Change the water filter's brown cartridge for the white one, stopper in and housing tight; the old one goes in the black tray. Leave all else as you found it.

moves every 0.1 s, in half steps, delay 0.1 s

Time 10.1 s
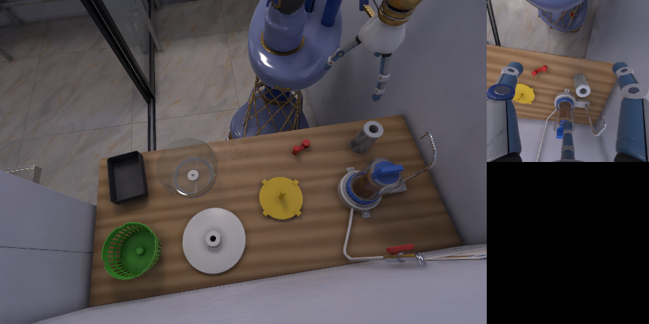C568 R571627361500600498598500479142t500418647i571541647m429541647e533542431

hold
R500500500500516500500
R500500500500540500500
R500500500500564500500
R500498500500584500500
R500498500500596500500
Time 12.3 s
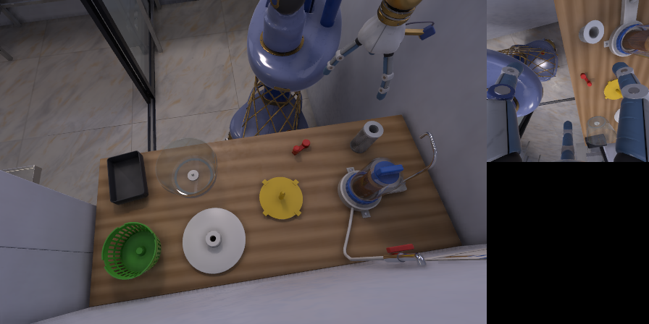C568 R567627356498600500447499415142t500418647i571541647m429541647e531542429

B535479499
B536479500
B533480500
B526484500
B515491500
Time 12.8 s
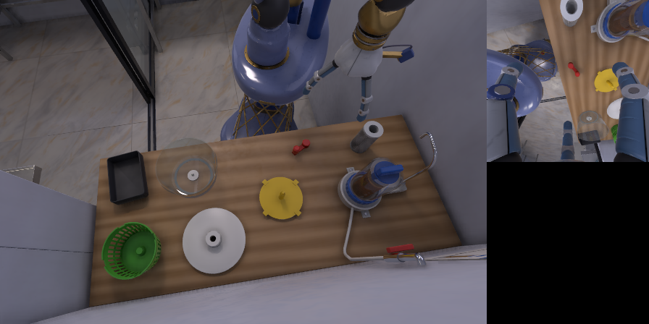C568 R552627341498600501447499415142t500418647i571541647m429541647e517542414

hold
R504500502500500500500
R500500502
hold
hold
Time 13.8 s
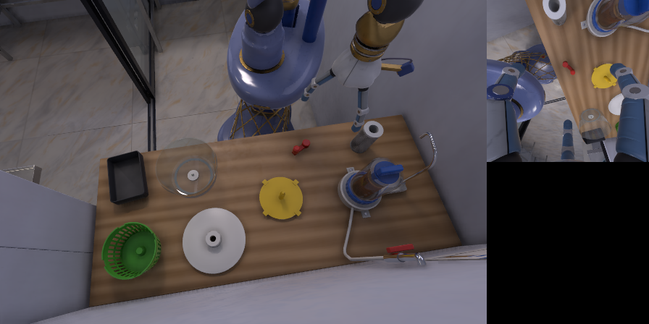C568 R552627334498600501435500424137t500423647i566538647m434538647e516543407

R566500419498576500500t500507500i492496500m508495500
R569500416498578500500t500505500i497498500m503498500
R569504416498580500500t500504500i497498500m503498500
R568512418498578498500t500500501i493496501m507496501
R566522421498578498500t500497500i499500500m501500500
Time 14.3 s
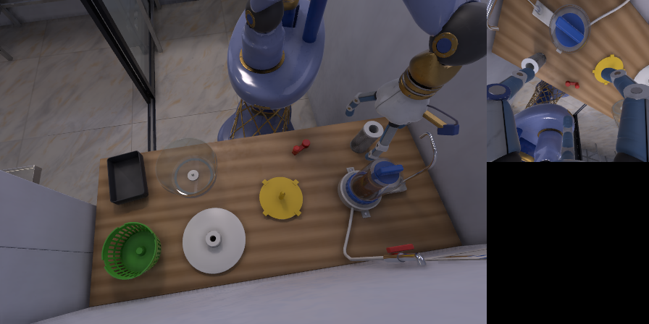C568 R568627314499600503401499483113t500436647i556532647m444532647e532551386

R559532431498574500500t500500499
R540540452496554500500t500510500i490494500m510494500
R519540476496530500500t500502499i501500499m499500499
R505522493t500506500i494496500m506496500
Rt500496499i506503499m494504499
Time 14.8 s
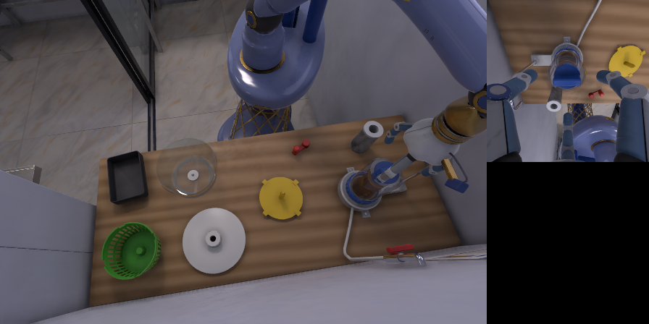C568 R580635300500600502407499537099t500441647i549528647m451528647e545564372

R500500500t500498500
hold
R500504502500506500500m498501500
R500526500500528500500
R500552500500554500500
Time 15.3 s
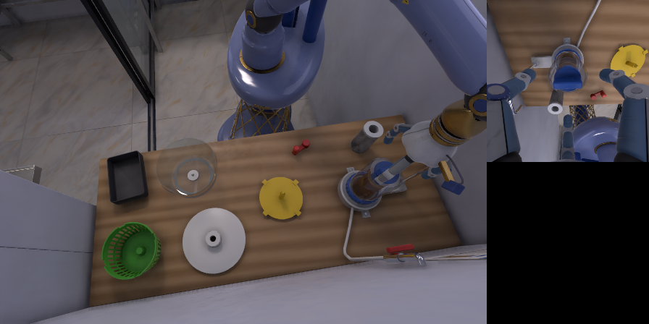C568 R580637300500600502408499539109t500437647i554531647m446531647e545564372

R502570500500566500500
R502574500500566500500t500505500i497499500m502499500
R500564500500546500500t500510500i492496500m507496500
R500544500498520500500t500513500i489494500m510494500
R500522500498506500500t500509500i489494500m510494500
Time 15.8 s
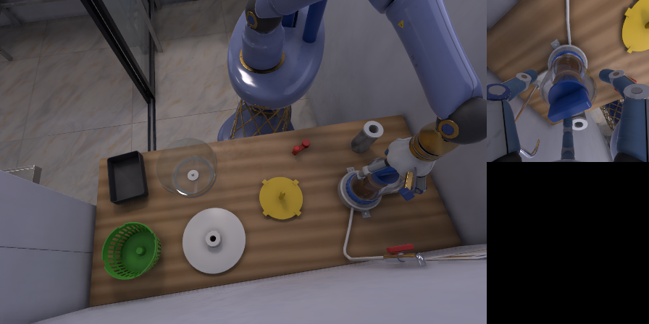C568 R581653301501600502439499579103t500442647i552530646m448530647e549568371

Ri489494500m510494500
Rt500492500i499499500m501500500
Rt500501500i488493499m510494499
R500500500500494498500t500512499i476486496m522488496
R500500500500470498500t500522497i468482492m530483492
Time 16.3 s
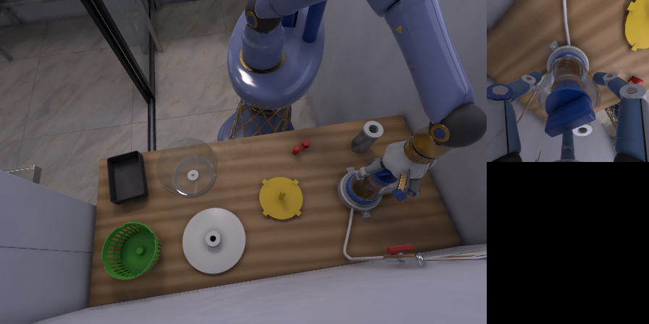C568 R581656301501600501441500581088t500445647i545526647m456525647e550568371

R502498498500442500500i469482491
R504498500500414500500i472481491m531488491
R504498502500392500500i473480492m532488492
R502498502500384500500m532488492
R502498502500382500500m530487492
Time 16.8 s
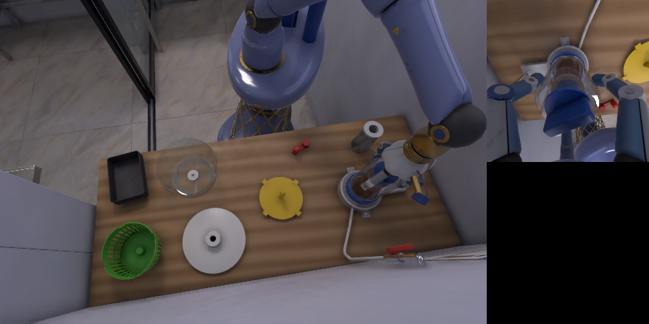C568 R580656300500600502406499534083t500450647i542525647m457522647e547568369

R502498502500382498500
R502498502502384498500
R502498502502384500500
R504498502500382500500i470482491
R502498504500382500500
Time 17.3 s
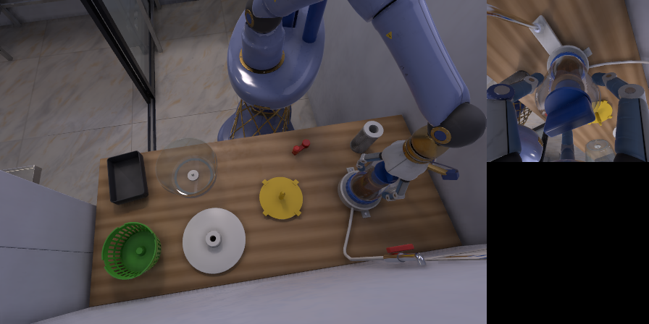C568 R581656298498600501425499434083t500450647i543525647m458523647e541567366

R502498504500384500500
R502498504502382500500
R502498504502382500500
R502498504502382500500t500516498m530487492
R502498504500384500500
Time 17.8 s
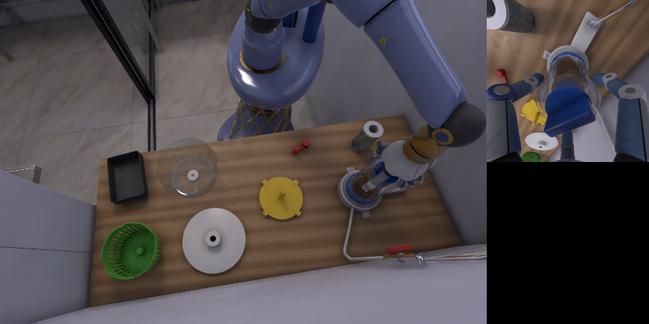C568 R584656298498600499523499403083t500450646i543525647m458523647e536567363

R500498504500382500500
R500498504500384502500
R500498504500384502500
R500498504502384500500m531488492
R500498504502384500500
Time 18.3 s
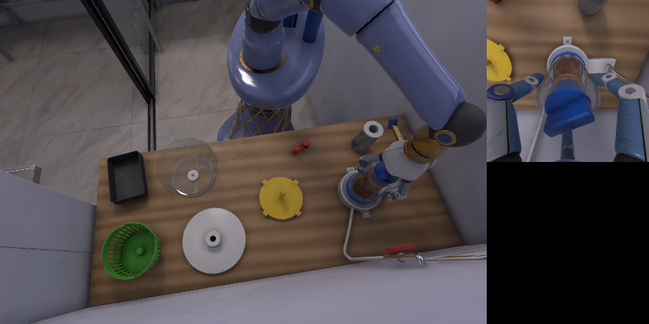C568 R585656300500600497597499474083t500450647i542525646m457523647e531569359

R500498504500382500500
R500498504500384500500
R500498504500382502500
R498498502500384500500
R498498502500384500500
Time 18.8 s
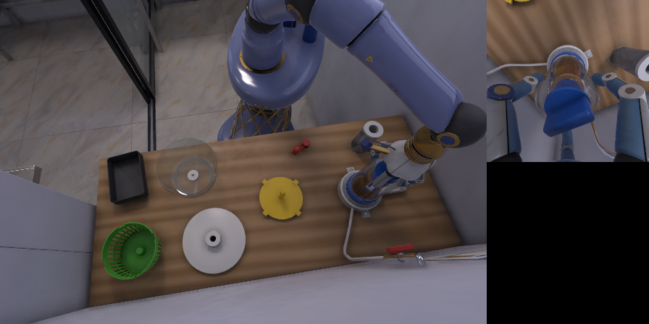C568 R584656302501600499569500573083t500449647i543524646m458523647e526572355

R500500502500384500500
R500500502500384500500i470483492m531490492
R500498500500384500500
R500498500500388500500
R502498500500402500500
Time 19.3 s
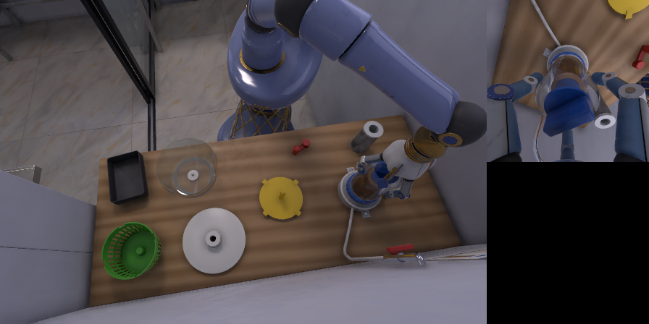C568 R581656302501600501469500595083t500449647i544524646m459523647e521576351

R502500500500426500500t500513499i476488495m522491495
R502500500500458500500t500504500i492496499m508497499
R502502500t500499500i500499500m499500500
Rt500498500i501500500m499500500
Rt500497500i501500500m498500500
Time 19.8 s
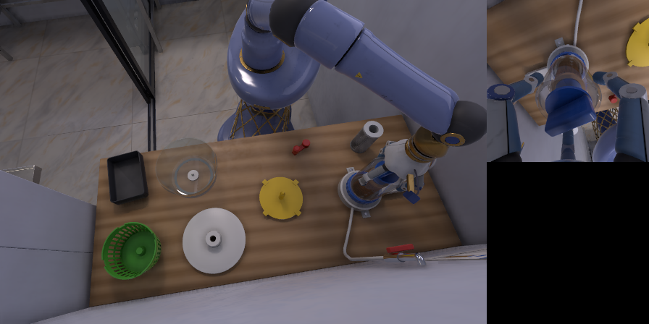C568 R581656301500600501423499564085t500449647i546525647m458525647e519578349

Rt500497500i501500500m498501500
R500500500500504498500t500494500i503502500m493503500
R498500500500528498500t500496500i504503500m493504500
R498498500500558500500i503503500e502494504
R498498500500586500500i501502500
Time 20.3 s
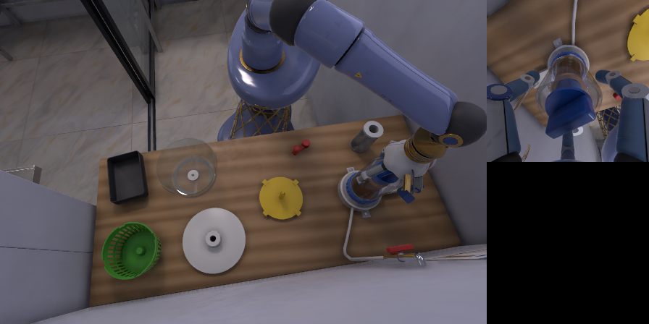C568 R581656301501600501433500575097t500443647i550528647m452528647e519578350

R498500500500604500500
R500498502500612500500i499500500
R502498502500616500500
R500498500500616500500
R498500500500616500500
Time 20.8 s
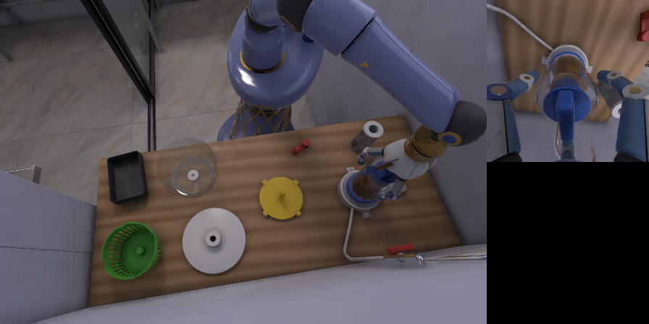C568 R583656303502600500526500597099t500443647i550529647m450529647e523574353

R500498500500616500500
R500500500500614500500
R500500500500614500500
R500500502502614500500
R500498500500614500500
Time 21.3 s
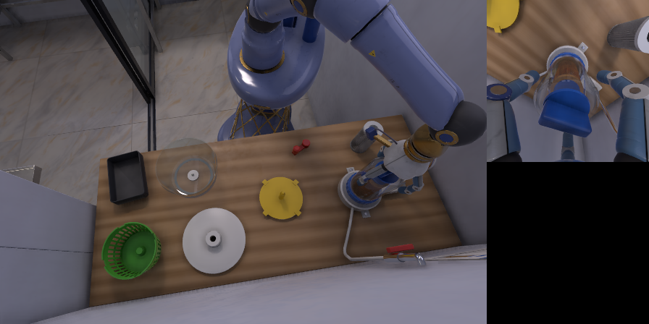C568 R585656302501600498597500523099t500443647i550529647m450529647e528570357

R500498500500614500500
R500500502500614500500
R498500500500614500500
R500498500500616500500
R500498500500614500500
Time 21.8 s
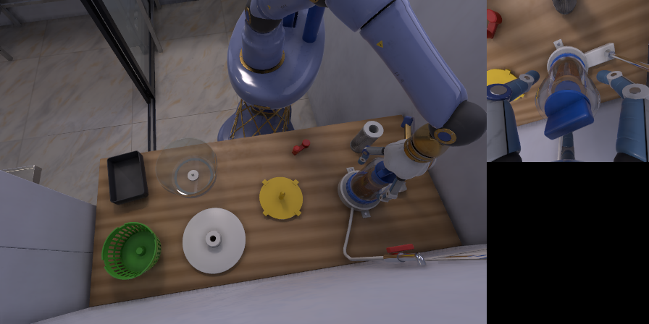C568 R585656300499600498567500426099t500443647i550529647m450529647e534568361

R500500500500614500500
R500500498500614500500
R500500500500616500500
R500500500500616500500
R500498500498614500500
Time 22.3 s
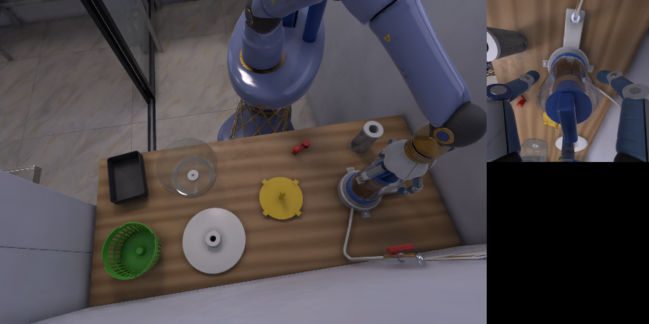C568 R583656298498600501467500406099t500443647i550529647m450529647e539567365

R500498500498614500500
R500500502500616500500
R500500502500616500500
R500500500500616500500
R500500500500614500500
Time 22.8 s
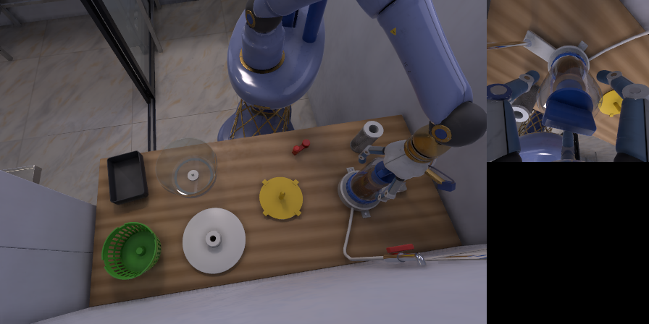C568 R581656299500600502401500484099t500443647i550529647m450529647e545567368

R500500500500614500500
R500500502500610500500e513502510
R498498502500596500500
R498496500500574500500t500502500i497498500m502498500
R500500500500540502500t500508500i493496500m507496500
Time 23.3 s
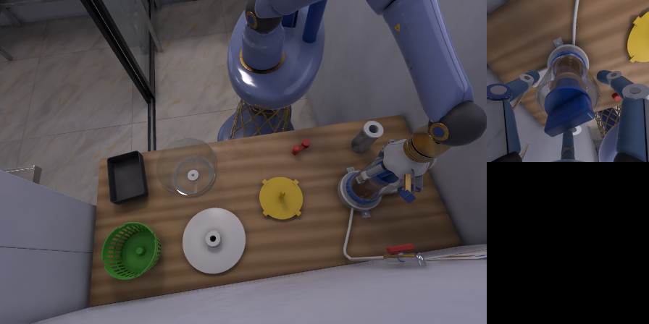C568 R580655302502600501432500573099t500443647i550529647m450529647e549568371

R500502500500512502500t500511500i489494500m510494500
Rt500510500i490494500m510494500
R498500500500500500500t500499500i495497500m504498500
Rt500509499i484490498m514492498
Rt500519497i473484494m525486494
R500500500t500523496i470482492m528484492
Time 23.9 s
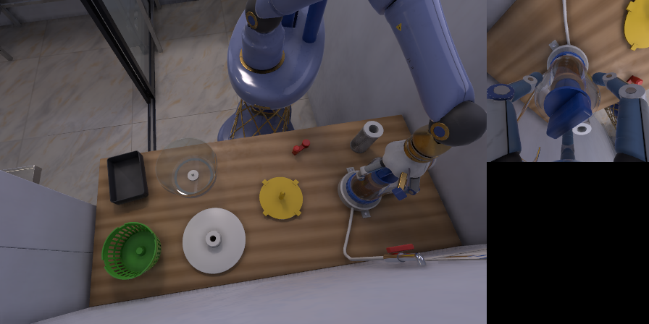C568 R581656302501600501441500581083t500449647i543525647m458523647e550568372

Rm528485492
R500500502500484500500
R500500504500458500500
R500500504500428500500
R498498504500404500500
R498498504502388500500
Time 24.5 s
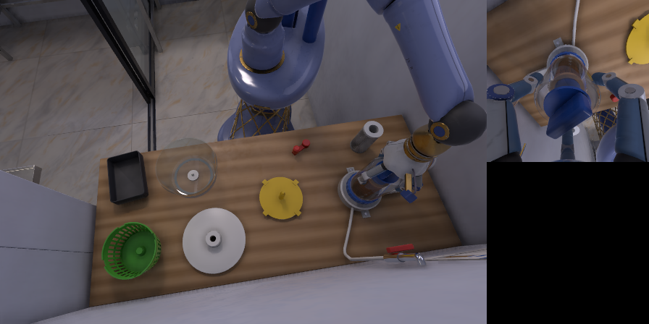C568 R580656301501600501420500560082t500449647i543524647m459523646e548567371

R498498502502384500500
R498500502500384500500
R498500502500384500500
R498498500502384500500
R500500500502384500500i470482491m525485493
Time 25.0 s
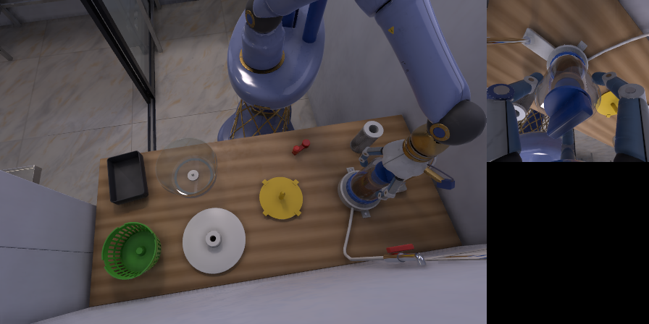C568 R580656299499600501408499461082t500449647i544524647m460523646e543566368

R500500500500384500500
R502500500500384500500
R502498500502386500500
R502498500502386500500
R502498500500386500500
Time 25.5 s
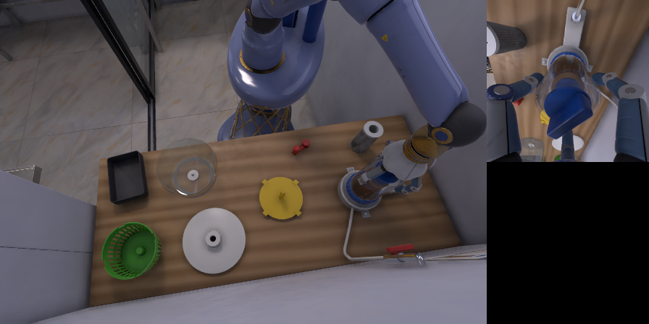C568 R583655298498600500491500400082t500450647i543525647m459523646e537567364

R504498500500384500500
R504498502500384500500
R502498502500386500500i472481491m528485492
R502498502500386500500
R504498502500386500500i473480492
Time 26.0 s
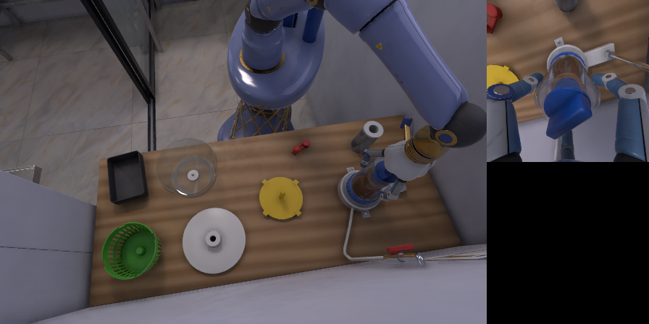C568 R585655299499600498583500444082t500450647i542525646m458523646e533569361

R503498504500386500500
R503498504500386500500
R502498504500386500500
R502498504500386500500m528487493
R499498506500384500500
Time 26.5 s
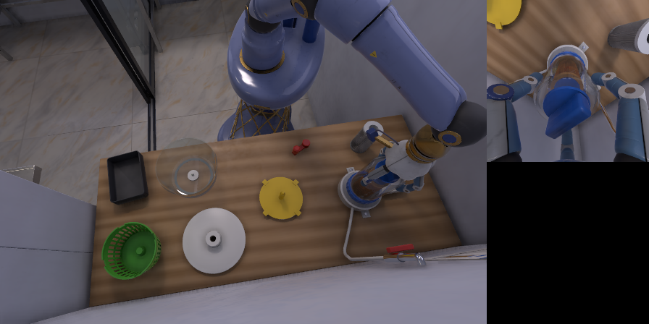C568 R585655302501600498589500546082t500449647i543524646m458522646e528571357

R499498506500386500500
R499498506500386500500e476514481
R500498504500386500500
R498498504500386500500
R498498504500384500500
